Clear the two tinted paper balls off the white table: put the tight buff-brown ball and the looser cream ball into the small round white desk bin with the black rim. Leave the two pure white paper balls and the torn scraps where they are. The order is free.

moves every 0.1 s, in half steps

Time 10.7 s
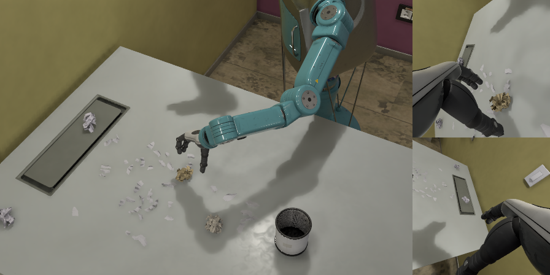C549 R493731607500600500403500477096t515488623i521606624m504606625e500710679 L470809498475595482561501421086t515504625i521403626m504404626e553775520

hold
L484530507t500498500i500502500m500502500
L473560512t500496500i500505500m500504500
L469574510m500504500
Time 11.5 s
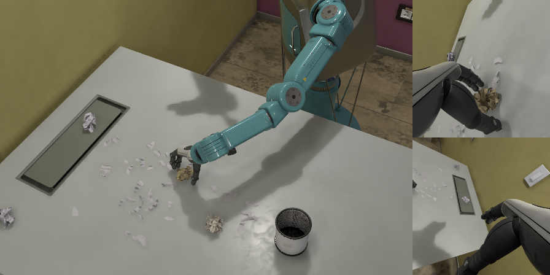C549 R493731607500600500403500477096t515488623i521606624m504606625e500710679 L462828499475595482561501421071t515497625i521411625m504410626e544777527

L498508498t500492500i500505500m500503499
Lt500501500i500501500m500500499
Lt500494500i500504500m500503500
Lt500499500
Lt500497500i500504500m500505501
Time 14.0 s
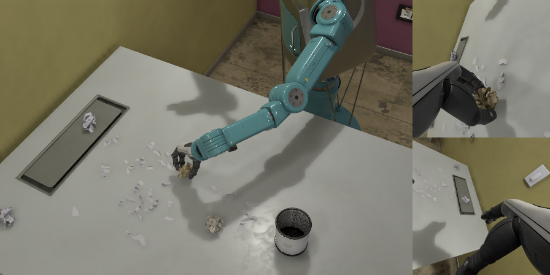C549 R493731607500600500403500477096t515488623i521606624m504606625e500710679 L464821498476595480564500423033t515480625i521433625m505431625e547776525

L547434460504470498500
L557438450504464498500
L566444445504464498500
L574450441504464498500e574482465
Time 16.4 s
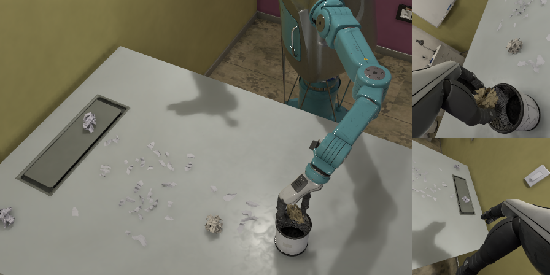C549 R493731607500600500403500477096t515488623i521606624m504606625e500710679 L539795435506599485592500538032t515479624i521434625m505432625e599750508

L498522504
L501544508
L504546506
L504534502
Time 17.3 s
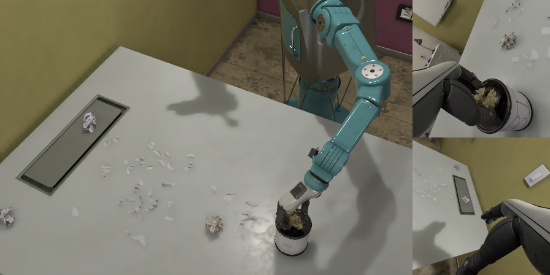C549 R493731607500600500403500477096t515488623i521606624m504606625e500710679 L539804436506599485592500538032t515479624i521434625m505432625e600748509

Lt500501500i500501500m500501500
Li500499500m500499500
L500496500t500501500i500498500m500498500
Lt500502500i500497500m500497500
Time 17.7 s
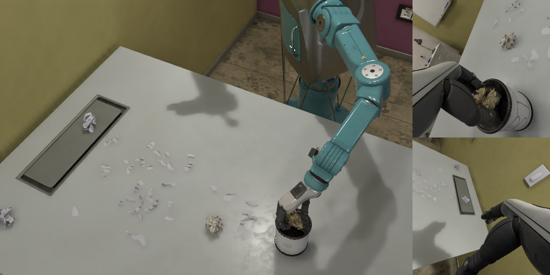C549 R493731607500600500403500477096t515488623i521606624m504606625e500710679 L539804436506599485592500538035t515481625i521432626m504431625e600748509

Lt500503500i500497500m500497500
Lt500505500i500491500m500493500
Lt500502500
hold
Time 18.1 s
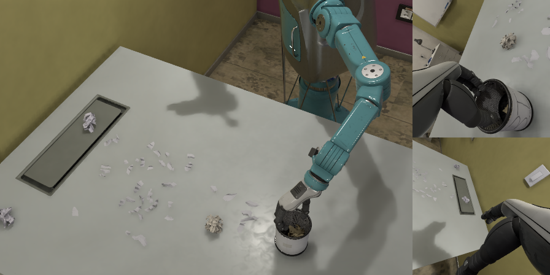C549 R493731607500600500403500477096t515488623i521606624m504606625e500710679 L539804436506599485592500538046t515485625i521424626m504424625e600748509

Lm500498500
hold
L500498500t500501500i500498500m500498500
L494480502500498500500t500506500i500493500m500493500
L484460505502496502500t500512500i500488500m500488500
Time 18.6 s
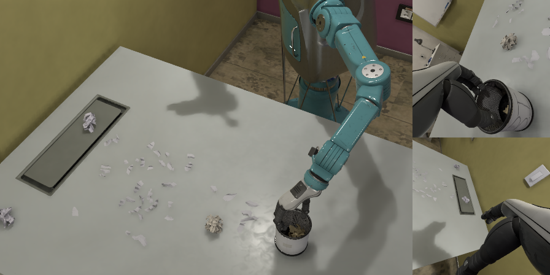C549 R493731607500600500403500477096t515488623i521606624m504606625e500710679 L539802436506599485592500539051t515486625i521420626m504420625e600748509

Re498500500 L465462513504492502500t500516500i500484500m500484500e488540497
L447474516504486502500t500513500i500487500m500487500
L433480519504482502500
L418492526504478502500
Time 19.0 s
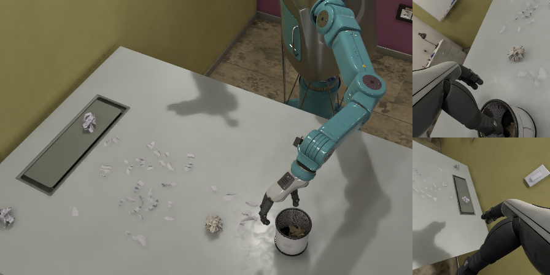C549 R493731607500600500403500477096t515488623i521606624m504606625e500710679 L529796440506599489588500547084t515502625i521403626m504404625e594759508

L404504533506476504500t500501500
L398518535506474506500
L396526536504474506500
L398532535504474504500
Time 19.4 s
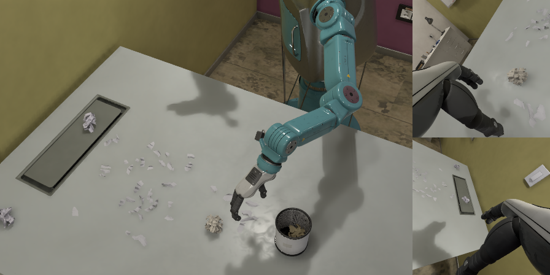C549 R493731607500600500403500477096t515488623i521606624m504606625e500710679 L507799447504600495578500563086t515503625i521403626m504403625e578767510

L402536535504476506500
L414538530504478506500
L429538523504480504500
L457524515
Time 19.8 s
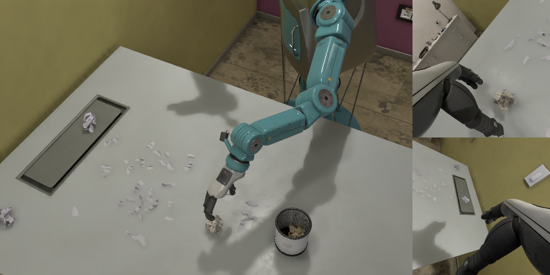C549 R493731607500600500403500477096t515488623i521606624m504606625e500710679 L489806454502600499566499575086t515503625i521403626m504403625e562771515

L484510505500496502500
hold
hold
L495532490t500499500i500501500m500503500
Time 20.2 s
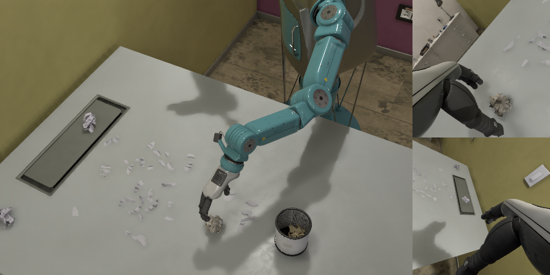C549 R493731607500600500403500477096t515488623i521606624m504606625e500710679 L487808455501600500565500576086t515503625i521403626m504403625e560771515

L491562481t500496500i500504500m500505500
L489574483
L493568488t500497500i500503500
L498556494498500500500t500496500m500502500
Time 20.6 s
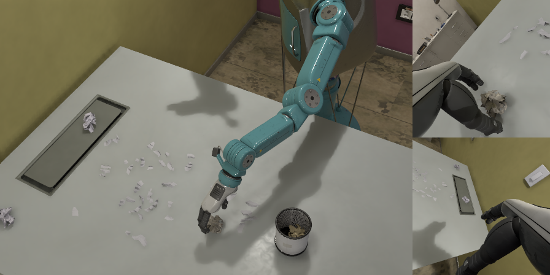C549 R493731607500600500403500477096t515488623i521606624m504606625e500710679 L485822452501600500565499576077t515499625i521407626m504408625e554773519

L500542496t500499500m499500500
L500524498t500497500i500501500m500501500
L500508500t500501500m500499500
hold
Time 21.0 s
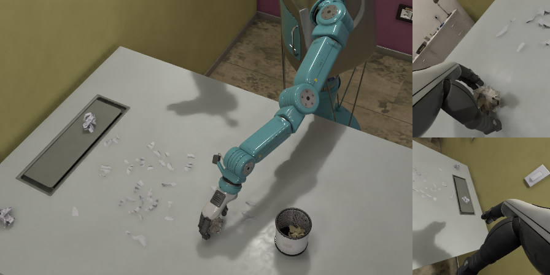C549 R493731607500600500403500477096t515488623i521606624m504606625e500710679 L485827451501600499565500576074t515497625i521408626m504408625e552774520

hold
Lt500498500i500501500m500503500
Lt500497500i500503500m500505500
Lt500497500i500503500m500505500
Lt500497500i500503500m500505500
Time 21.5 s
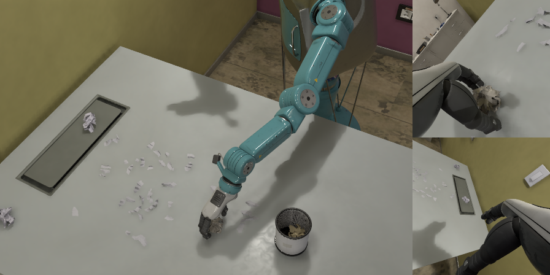C549 R493731607500600500403500477096t515488623i521606624m504606625e500710679 L485827451501600499565500576070t515496625i521410626m504412625e553774520

Lt500497500i500503500m500505500
Lt500497500i500503500m500505500
Lt500497500i500504500m500505500
Lt500497500i500504500m500505500
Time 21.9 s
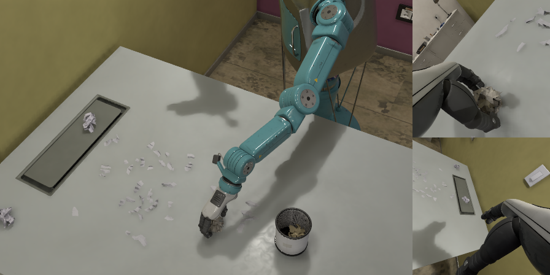C549 R493731607500600500403500477096t515488623i521606624m504606625e500710679 L485827451501600499565500576062t515492625i521414626m504418625e553774520

Lt500496500i500504500m500505500
Li500504500m500505500
Lt500501500i500504500m500501500
Li500505500m500499500
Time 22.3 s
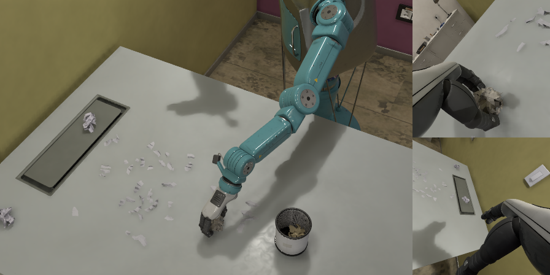C549 R493731607500600500403500477096t515488623i521606624m504606625e500710679 L485827451501600499565500576055t515491625i521419626m504422625e553774520

Li500505500
Li500505500
Li500506500
Lt500498500i500502500m500501500
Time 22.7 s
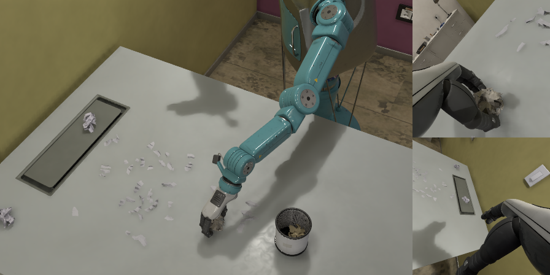C549 R493731607500600500403500477096t515488623i521606624m504606625e500710679 L485827451501600499565500576055t515492625i521425626m504421625e553774520

Lt500493499i500503499m500502499
L500498500t500493500i500502499
L502482500t500493500i500504499m500503500
L504464498i500505499
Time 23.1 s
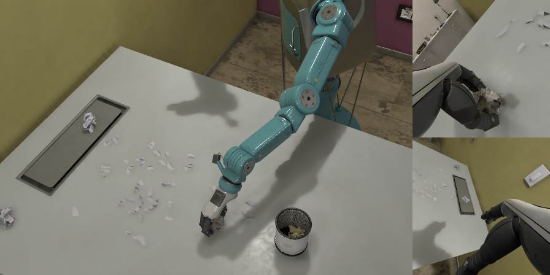C549 R493731607500600500403500477096t515488623i521606624m504606625e500710679 L485826451501600499565500576051t515490624i521425625m504423625e553774520

L514444497
L524428494t500496500i500504500m500503500
L539422489t500496500i500504501m500503500
L498504500t500496500i500502501m500504500
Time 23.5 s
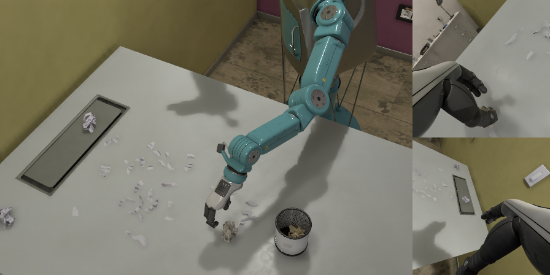C549 R493731607500600500403500477096t515488623i521606624m504606625e500710679 L490812450501600499565500576040t515483625i521431625m504427625e560772516

Lt500495500i500504500m500504500
Lt500495500i500505500m500505500
L502498498t500495500i500505500m500505500
Lt500495500i500505500m500505500
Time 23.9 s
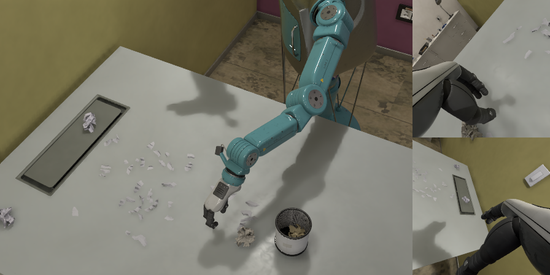C549 R493730607500600500403500477096t515488623i521606624m504606625e500710679 L488816450501600499565500576029t515478625i521436625m504432625e557772517

Lt500495500i500505500m500505500
Lt500495500i500505500m500505500
Lt500494500i500505500m500505500
L500500502t500494500i500506500m500505500
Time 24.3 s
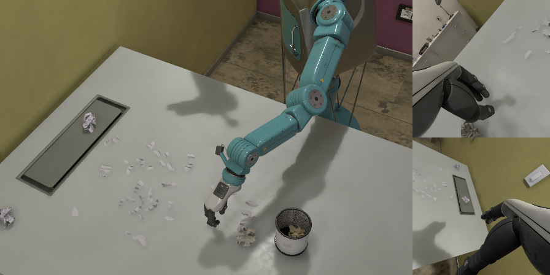C549 R493731607500600500403500477096t515488623i521606624m504606625e500710679 L488817450501600499565500576016t515471625i521442626m504439625e557772517

Lt500495500i500506500m500505500
Lt500494500i500506500m500505500
Lt500494500m500505500
Lt500494500m500505500
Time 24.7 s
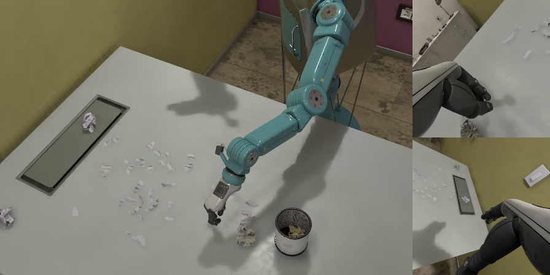C549 R493731607500600500403500477096t515488623i521606624m504606625e500710679 L488817451501600499565500576003t516464625i521449626m504445625e558773517

L506496498500496500500t499504500i500489500m500493500
L518488493500488500500t499511500i500484501m500488500
L531478490500480500500t500516500i500481500m500484500
L537468489500474500500t500518499i500484499m500484500
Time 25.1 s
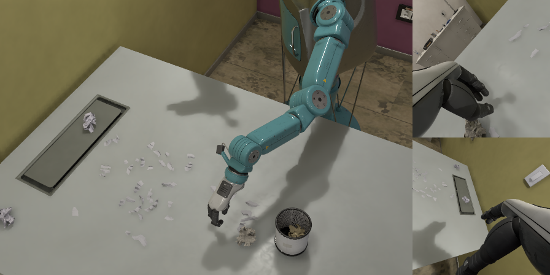C549 R493731607500600500403500477096t515488623i521606624m504606625e500710679 L491814449501600499559500581023t515472625i521435626m504435625e561773516

L541462487500470500500t500518499i500481499m500485500
L543462489500470500500t500518499i500480499m500483500
L545468489500470500500t500518500i500480500m500481500
L549476484500468500500t500514500i500486500m500483500
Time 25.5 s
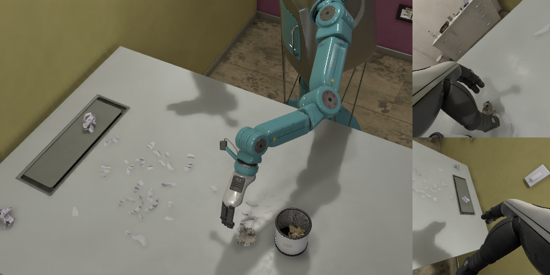C549 R493731607500600500403500477096t515488623i521606624m504606625e500710679 L501806447501600499539501592068t515495624i521410626m504413626e567772513

L547492483500470500500m500490500
L539510485500476500500
L526516492502482500500
L512510497
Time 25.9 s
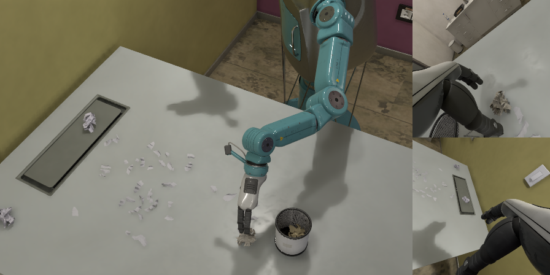C549 R493731607500600500403500477096t515488623i521606624m504606625e500710679 L509807444501600500522500598085t515503624i521403626m504403626e571772512

hold
hold
hold
L493526486500506500500t500495500i500504500m500504500
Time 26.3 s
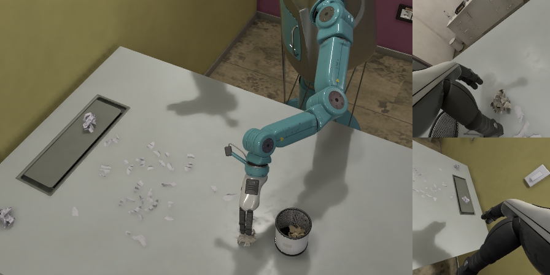C549 R493731607500600500403500477096t515488623i521606624m504606625e500710679 L509808444501600500521500598085t515503624i521403626m504403626e571772512

L488554473500512500500t500492501m500502500
L488568475500512500500t500497500i500501500
L493566484498512500500t500496500i500501500m500501500
L497556492498510500500t500490501i500506501m500504500
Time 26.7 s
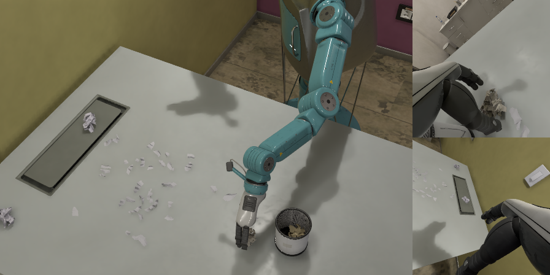C549 R493731607500600500403500477096t515488623i521606624m504606625e500710679 L507821439501600500530500595075t515496624i521407626m504406626e566774514

L500546498498508500500t500499500i500501500m500501500
L500526498t500504500m500501500
Li500498499
hold
hold
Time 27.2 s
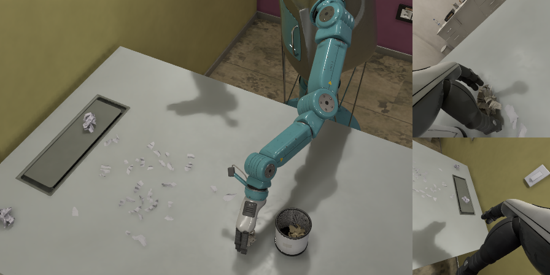C549 R493731607500600500403500477096t515488623i521606624m504606625e500710679 L507826439501600499532501595075t515498625i521408625m504408626e566776515

Lt500499500i500503500m500502500
Lt500497500i500506500m500505500
Li500506500
Lt500497500i500506500m500505500
Lt500497500i500506500m500505500
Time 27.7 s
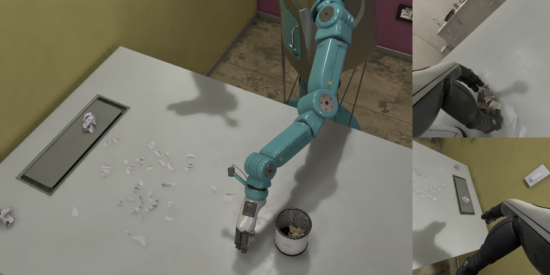C549 R493731607500600500403500477096t515488623i521606624m504606625e500710679 L507826439501600499532501595067t515495625i521415625m504413626e566776515

Lt500497500i500506500m500505500
Lt500497500i500505500m500505500
Lt500497500i500505500m500505500
Lt500496500i500505500m500505500
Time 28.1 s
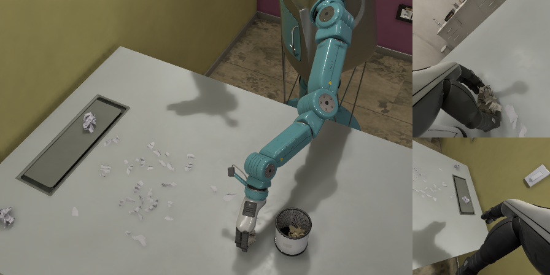C549 R493731607500600500403500477096t515488623i521606624m504606625e500710679 L507826439501600499532501595057t515492625i521422625m504419626e566776515

Li500505500m500506500
Lt500496500i500505500m500506500
Lt500501500i500499500m500506500
Li500499500m500506500
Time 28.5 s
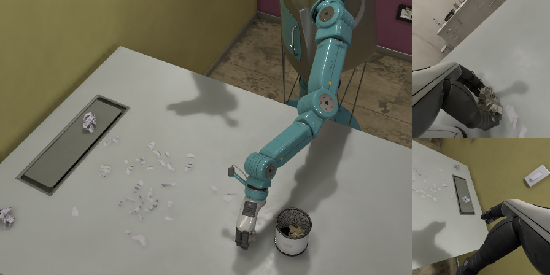C549 R493731607500600500403500477096t515488623i521606624m504606625e500710679 L507826439501600499532501595049t515490625i521425625m504427626e566776515

Lm500506500
Lm500506500
Lt500497500i500501500m500501500
Lt500492500i500504500m500500499
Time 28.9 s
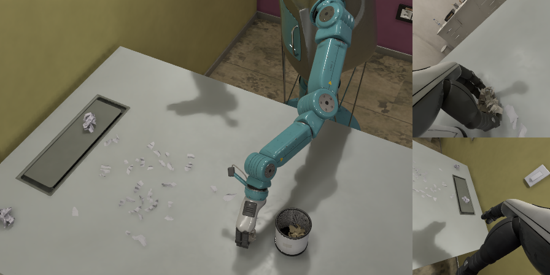C549 R493731607500600500403500477096t515488623i521606624m504606625e500710679 L507826439501600499532501595049t515492625i521424625m504432626e566776515

hold
Li500504500m500503499
Lt500494499m500505499
hold
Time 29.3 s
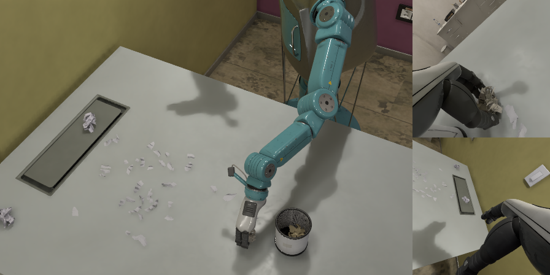C549 R493731607500600500403500477096t515488623i521606624m504606625e500710679 L507826439501600499532501595045t515488625i521426626m504431625e566776515

hold
L502484500
L504464500
L510440499
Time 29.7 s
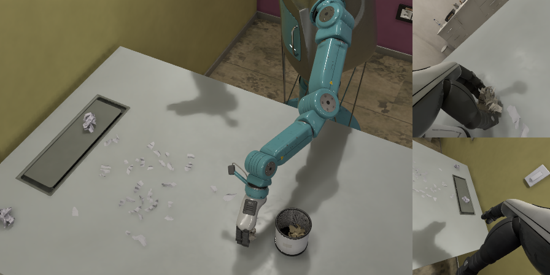C549 R493731607500600500403500477096t515488623i521606624m504606625e500710679 L507822439501600499532501595044t515488624i521427626m504432625e567775514

L516424499
L530414498
L544410495e545464481
L562418492502500500500
